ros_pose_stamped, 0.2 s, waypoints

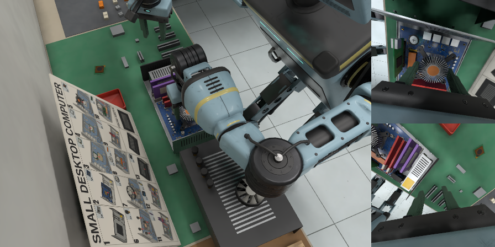R 401 -278 956, -1 0 -100, 70 -71 -1, 43. L 418 -45 859, 0 0 -100, 99 -14 0, 67. Base. Camera 668 400 1641, -24 -45 -86, -87 50 -2
right_pose: {position: {x: 0.4012, y: -0.2781, z: 0.9560}, orientation: {x: -0.925, y: -0.380, z: 0.002, w: 0.002}}
right_gripper: {position: 0.0428}
left_pose: {position: {x: 0.4177, y: -0.0455, z: 0.8593}, orientation: {x: 0.756, y: 0.655, z: 0.000, w: 0.001}}
left_gripper: {position: 0.0669}
base: {forward: 0.0000, left: 0.0000, turn_left: 0.000}

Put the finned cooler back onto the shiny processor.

left_pose: {position: {x: 0.4182, y: -0.0453, z: 0.8584}, orientation: {x: 0.756, y: 0.655, z: 0.000, w: 0.001}}
left_gripper: {position: 0.0590}
